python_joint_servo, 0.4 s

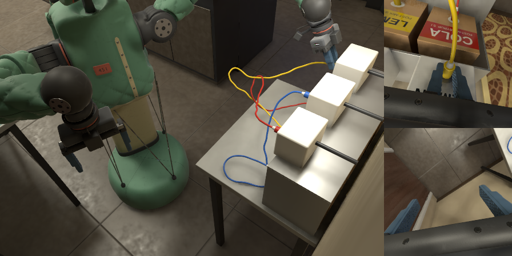R joints 122 39 -97 99 -64 98 -119, 728 -135 412, 0 0 -100, 0 100 0, 110. L joints 11 120 -16 115 94 -53 48, 642 671 273, 46 20 -87, -39 92 0, 18. Torso joints 574. Base. Camera 1216 -80 974, -62 22 -76, 44 89 -10
right.servo_j([2.131, 0.676, -1.701, 1.734, -1.110, 1.717, -2.077])
right.gripper.move(0.110)
left.servo_j([0.189, 2.096, -0.272, 2.002, 1.634, -0.923, 0.831])
left.gripper.move(0.018)
torso.move(0.574)
base.move(0.000, 0.000, 0.000)

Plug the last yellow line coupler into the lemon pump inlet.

left.servo_j([0.191, 2.096, -0.274, 2.003, 1.635, -0.924, 0.830])
left.gripper.move(0.037)
